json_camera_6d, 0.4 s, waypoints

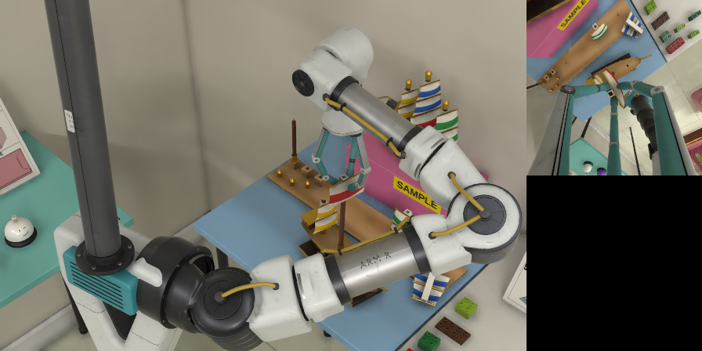R 160 13 1439, 9 73 67, -42 64 -64, 13, tips 0 -13 199, 11 6 199, -12 7 199. Base. Camera 1230, -4 -75 -66
{"arm": {"position": [0.160, 0.013, 1.439], "rotation": [0.903, 0.226, -0.366, -0.421, 0.641, -0.642], "gripper": 0.013, "thumb": [0.000, -0.013, 0.199], "index": [0.011, 0.006, 0.199], "middle": [-0.012, 0.007, 0.199]}, "base": [0.000, 0.000, 0.000]}

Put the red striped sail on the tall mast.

{"arm": {"position": [0.163, 0.062, 1.488], "rotation": [0.894, 0.239, -0.379, -0.439, 0.636, -0.635], "gripper": 0.000, "thumb": [0.000, -0.009, 0.198], "index": [0.006, 0.004, 0.197], "middle": [-0.007, 0.003, 0.197]}, "base": [0.000, 0.000, 0.000]}
